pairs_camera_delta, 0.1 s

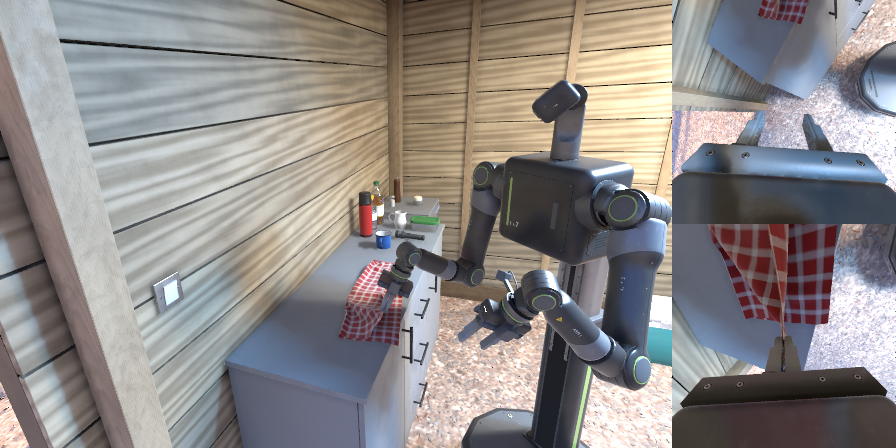R 163 286 1286, -36 90 23, 91 39 -12, 2. L 328 275 898, -43 67 60, 90 36 25, 55. Camera 830, -6 -94 -34

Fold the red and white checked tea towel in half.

R: position x=+1 y=+13 z=-7 rotation rx=-1.0 ry=+0.2 rz=-0.4 grip=-2 | L: position x=+0 y=+0 z=+0 rotation rx=+0.1 ry=+0.0 rz=+0.0
